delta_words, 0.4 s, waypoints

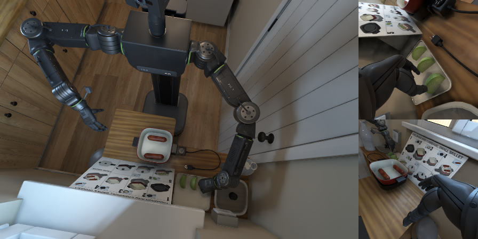R -326 813 249, 40 91 11, 27 0 -96, 81, tips 13 -10 103, 18 89 104, 3 89 105, -10 90 102, -24 88 86. L 197 940 -69, 18 94 -28, 98 -18 2, 20, tips 12 -17 105, 12 -63 106, 6 -36 62, -8 -34 56, -18 -33 50. Base. Camera 1007, 6 95 30, 100 -6 0

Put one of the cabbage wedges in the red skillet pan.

R right 0t500500500m500500500l501499500 L right 2 up 4 near 4 tipnear 13 ccw 3 open 6t500505500i500496500m500500500r500500500l500500500 B500500500
